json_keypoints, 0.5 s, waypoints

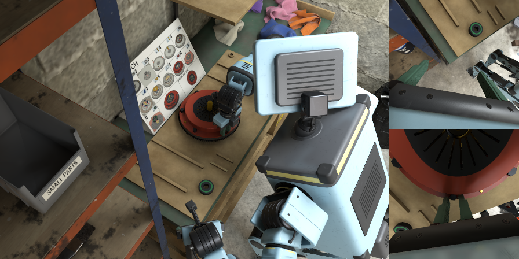R 427 -18 72, 0 0 -100, -21 -98 0, 21. L 288 398 154, 33 -35 -88, -72 -70 0, 110. Base. Camera 89 724 1237, 31 -48 -82, -84 -55 0
{"right": {"points": [426.6, -18.5, 192.0, 430.9, 1.8, 72.1, 422.3, -37.9, 71.9]}, "left": {"points": [248.8, 440.0, 259.3, 241.8, 353.3, 154.1, 335.2, 443.7, 153.6]}, "base": [0.0, 0.0, 0.000]}

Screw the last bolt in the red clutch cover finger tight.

{"right": {"points": [426.7, -19.1, 192.1, 426.4, 1.7, 72.1, 426.8, -39.0, 72.0]}, "left": {"points": [248.8, 439.8, 259.6, 241.8, 353.1, 154.4, 335.3, 443.5, 154.0]}, "base": [-0.1, 0.0, 0.000]}
